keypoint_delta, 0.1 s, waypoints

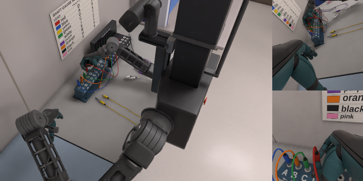R -253 1020 1015, -26 80 -53, -90 -1 43, 2, tips 17 34 106, 19 57 107, 6 45 63, -10 44 55. L -314 922 572, 0 100 0, -10 0 -100, 96, tips 15 12 123, 21 -106 124, 4 -106 125, -13 -107 122. Base. Camera 1148, 3 76 65, 100 -3 0

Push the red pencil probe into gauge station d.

R500498501496499499504499495t500506497i501494497m500500500r500500500 L499500500 B500500500
